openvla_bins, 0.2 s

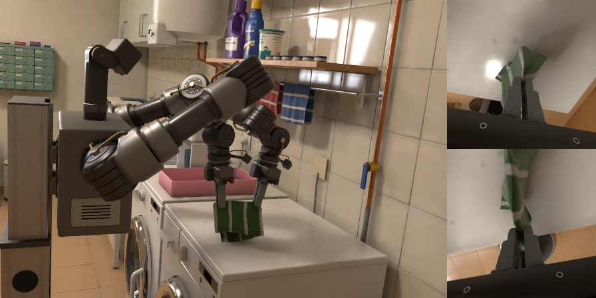R -9 162 1325, 3 97 22, 37 20 -91, 9. L 105 165 1361, -24 96 11, 37 20 -91, 4. Base. Camera 1375, 8 -98 -18

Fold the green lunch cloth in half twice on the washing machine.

128 128 128 128 128 128 11 128 128 128 128 128 128 15 128 128 128
